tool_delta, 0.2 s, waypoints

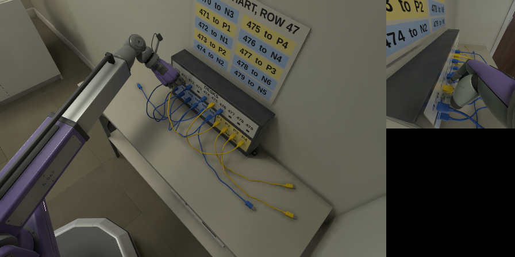R -15 704 731, 48 80 36, 61 -1 -79, 11, tips 16 25 122, 15 67 123, 6 36 87, -8 31 78, -18 32 70. Base. Camera 873, 4 82 56, 100 -5 0

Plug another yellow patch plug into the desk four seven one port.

R497518471498501502489t500511497i501490498m501498496r500499496l502499496 B500500500
